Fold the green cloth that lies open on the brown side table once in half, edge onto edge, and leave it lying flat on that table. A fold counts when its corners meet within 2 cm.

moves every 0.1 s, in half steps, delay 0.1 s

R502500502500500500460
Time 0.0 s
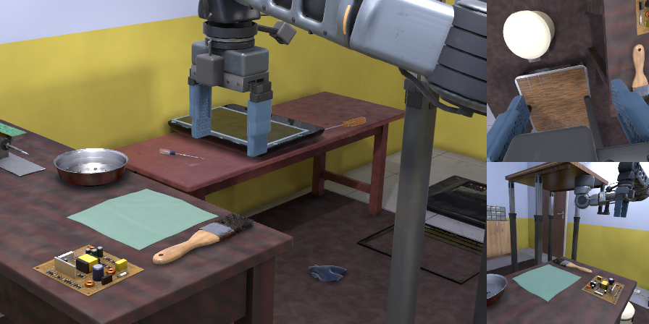C520 R497588505500600500428500569094e562545444

R497502512500502500460
R492506529500504500460
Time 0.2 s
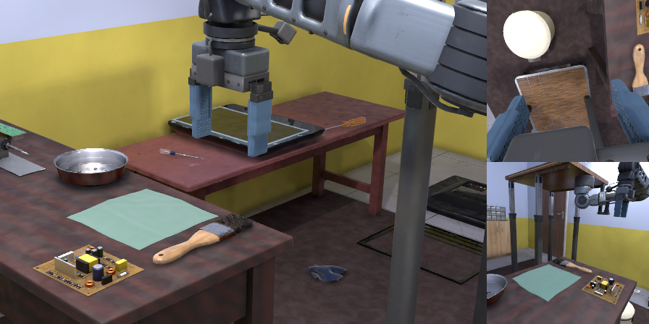C520 R497588505500600500428500569094e562545444

R483512551500508500500
R477518570500512500460
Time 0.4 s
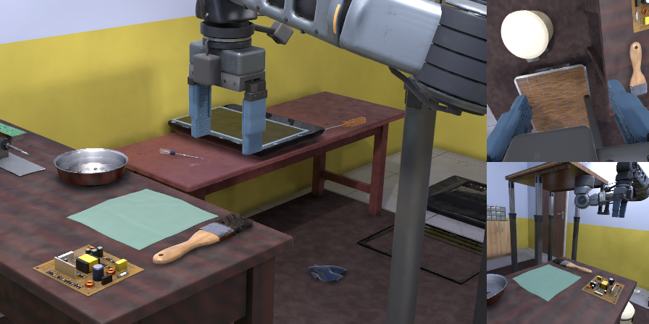C520 R496589509500600500429500571083e559545445

R472520584500514500460
R468522594500516500460
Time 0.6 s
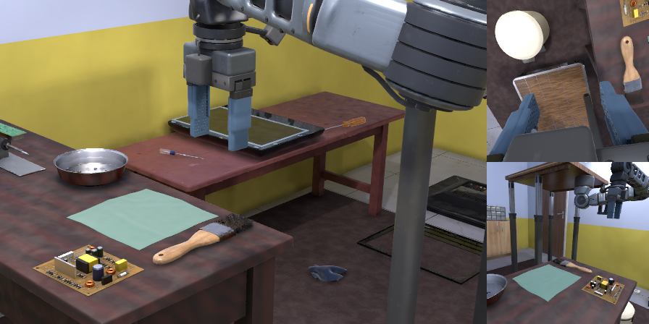C520 R492592520500600500434500575061e547545450

R467524598500518500460
R467526600500518502466
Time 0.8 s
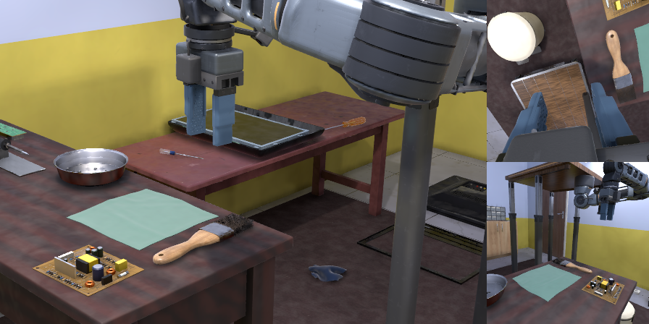C520 R489594528500600500438501578047e542545453

R467526600500516502500
R467526598500516500500
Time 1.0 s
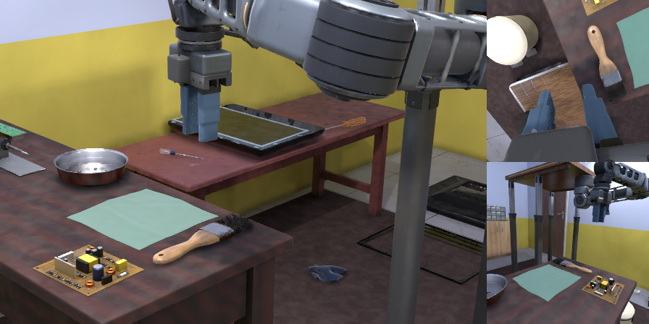C520 R484597542500600500444500583025e528546464

R466528596500516500500
R466530596502516502500
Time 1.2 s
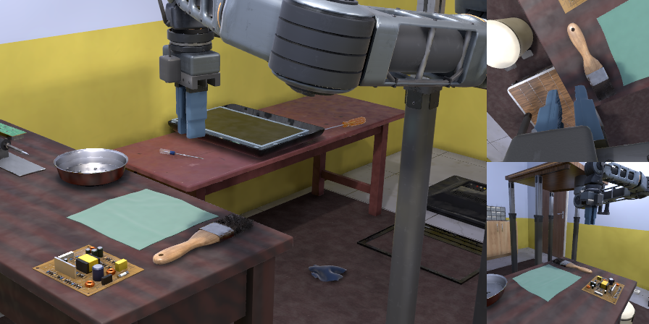C520 R481599550500600499448501586018e523547468

R469530598502518502500
R469532598500518500500
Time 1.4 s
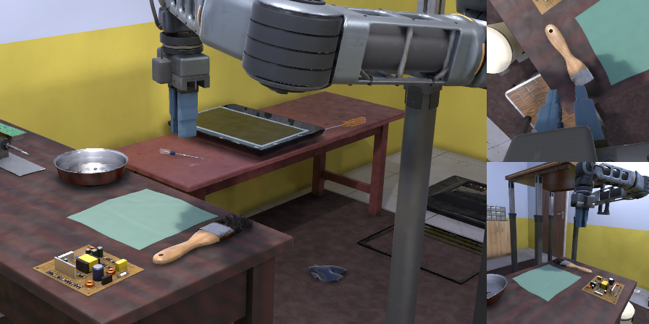C520 R476603563500600500456500590018e512549481

R468534594500516500500
R466536596500516502500
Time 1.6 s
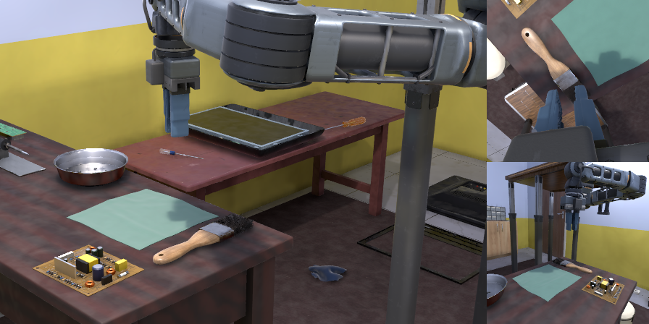C520 R473607574501600500462501592018e506551491

R468536596500518502500
R468540594502518502500
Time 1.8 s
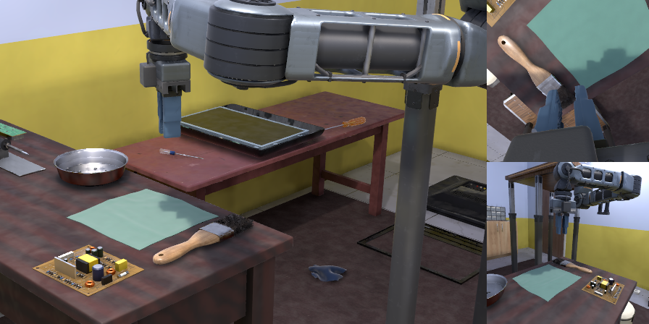C520 R470610582500600499466501594018e503552496

R468542590502516502500
R468544590500516502500
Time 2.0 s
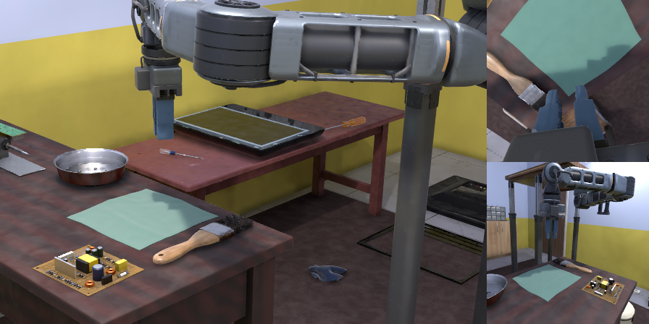C520 R466615592500600500473500596018e499555507

R470550590500518502500
R472554586502518500500
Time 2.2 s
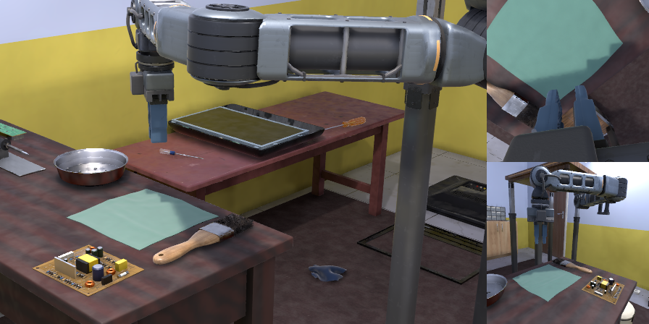C520 R462620603500600500479500598018e496558517

R471562580500516500500
R473568576500516502500
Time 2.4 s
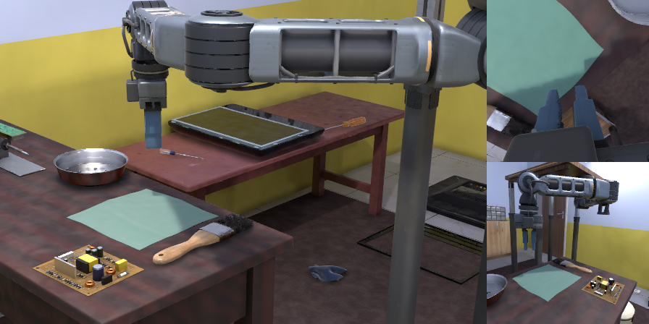C520 R459626612501600500485500599018e495562528

R480574563502512502500
R485574545502506502500
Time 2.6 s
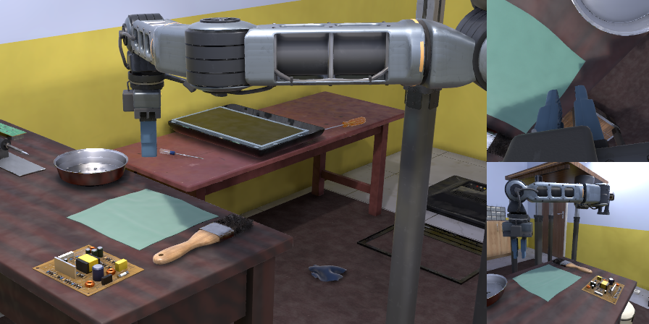C520 R456634620501600499491501600018e494566538

R490564527
R495546510
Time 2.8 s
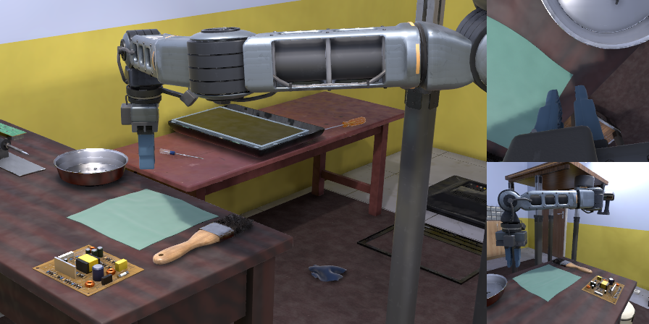C520 R455642625501600500493500600018e495571544

R498526502500500502500
hold
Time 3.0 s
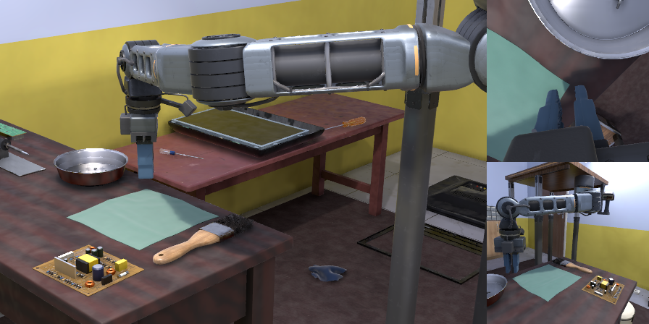C520 R454646625501600500493500600018e495574547

hold
hold
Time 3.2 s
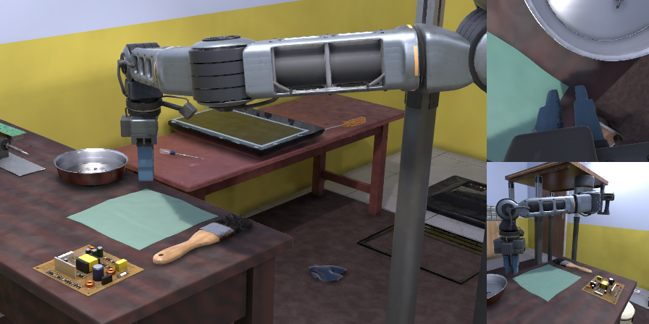C520 R454647625500600500493500600018e495574547

R502500500
hold
R504500500
hold
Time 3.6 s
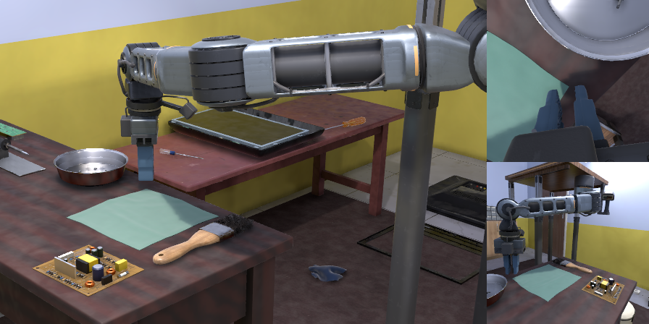C520 R454647625500600500493500600018e495574547

hold
hold
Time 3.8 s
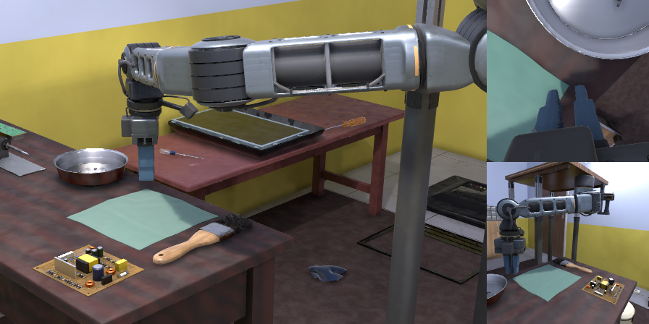C520 R455647625500600500493500600018e495574547

R500510498498500500500
R498526494496500500500
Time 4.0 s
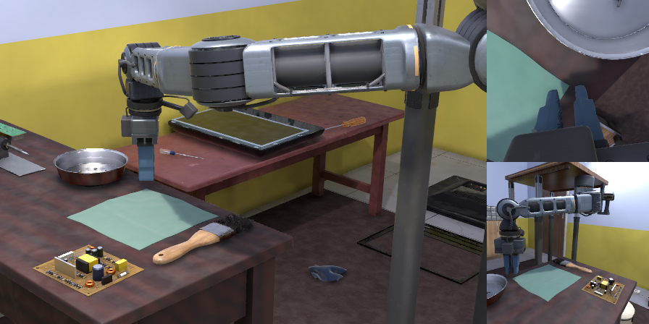C520 R454647625500600499493501600018e495574547

R498534494496500500500
R498532496496500500500
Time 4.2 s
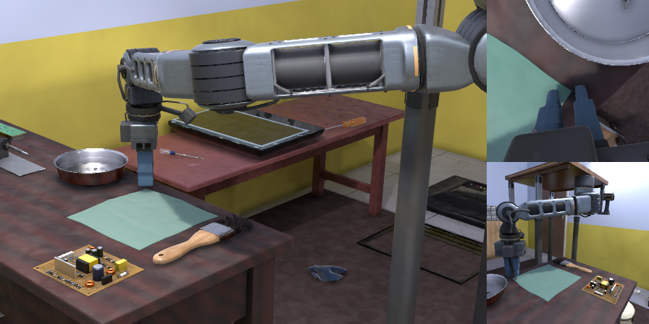C520 R454651624500600498493502600018e496576548

R500524498
R502514500
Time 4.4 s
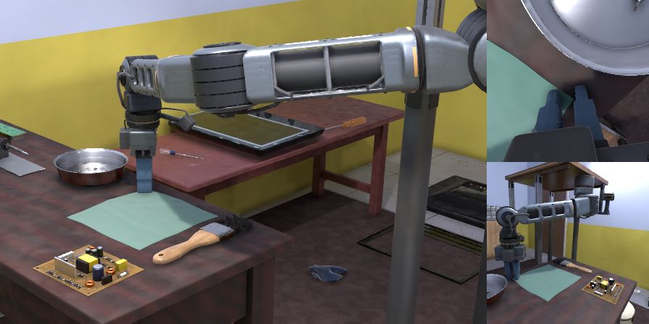C520 R454653624500600497493503600018e496577549

R502512498
R502508498
hold
R502506500
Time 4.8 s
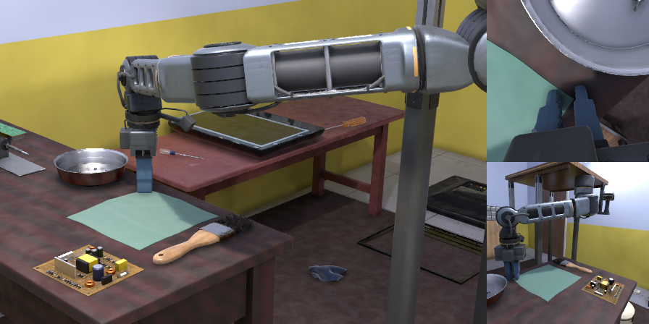C520 R454653624500600497493503600018e496577549

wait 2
R502506500500502500497
R502506500500502500496
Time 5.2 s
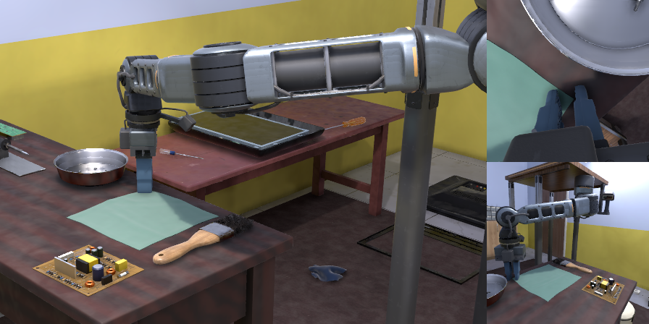C520 R454653624500600497493503600018e496577549

R502506500500500500500
hold
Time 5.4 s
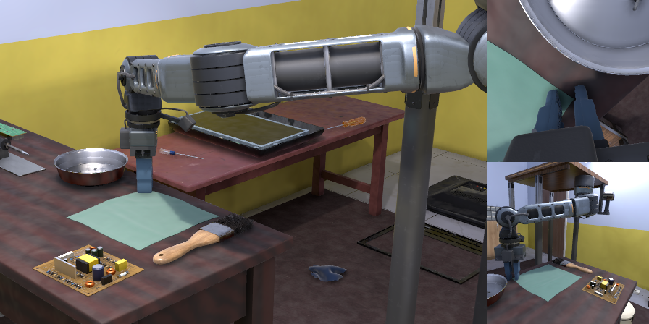C520 R454653624500600496494504600018e496577549

hold
R502506500500500500497
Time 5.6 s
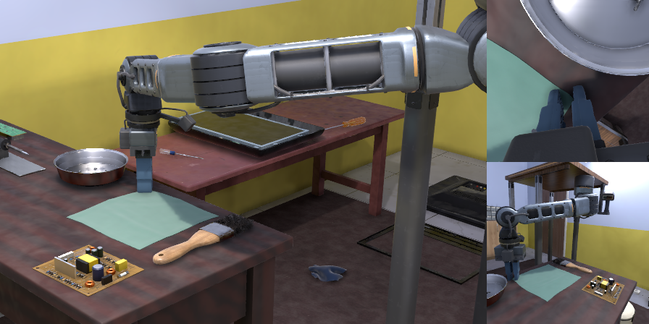C520 R454653624500600496493504600014e496577549

hold
R502504500500500500497
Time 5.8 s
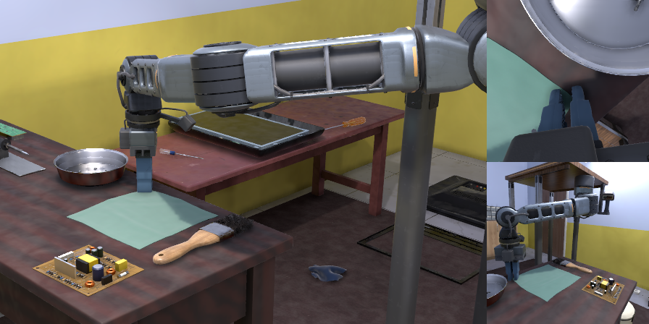C520 R454653624500600496493504600011e496577549

R502506500
R502506502502500500497
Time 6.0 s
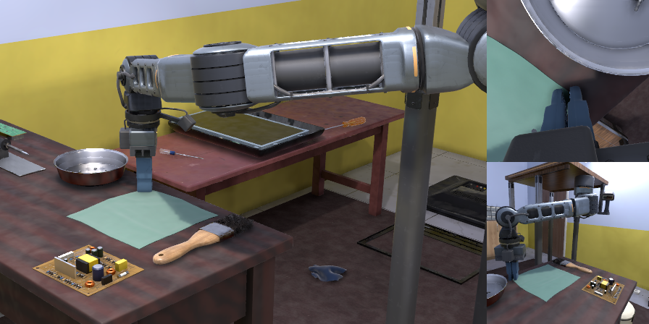C520 R454653624500600496493504600007e496577549

hold
R502506500
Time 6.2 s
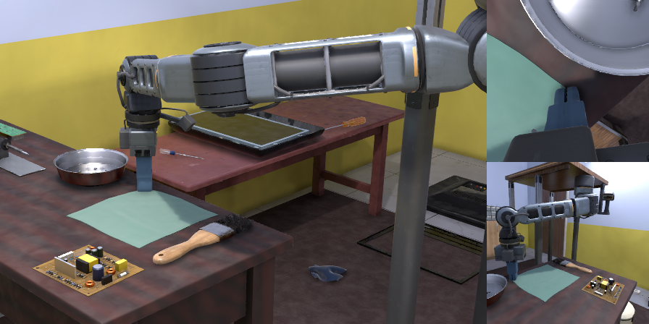C520 R454653624500600497493503600001e496577549

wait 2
R507484485500484500500
R516464471500468500500
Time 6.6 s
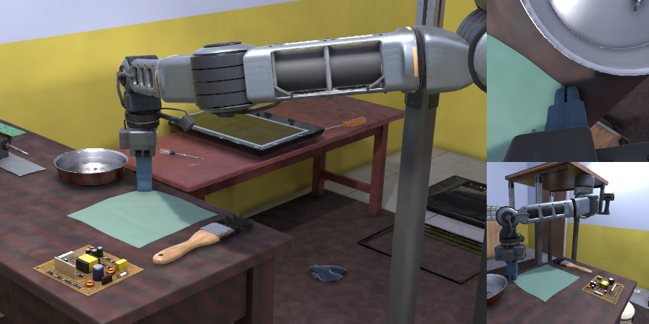C520 R454653624500600497493503600001e496577549

R525444456500462500500
R535430448500462500500
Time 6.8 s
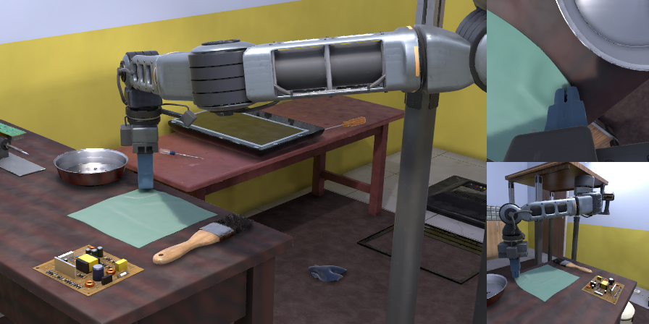C520 R455649621501600497482503598001e495575544

R546426441500462500500
R558436440500462500500
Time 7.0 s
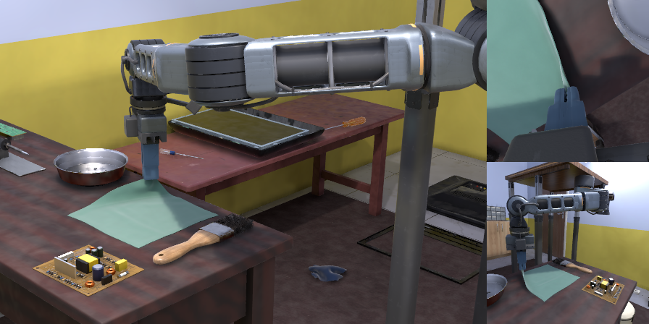C520 R460639613501600497464503593001e494568531

R575458447498462498500
R587482454500462498500
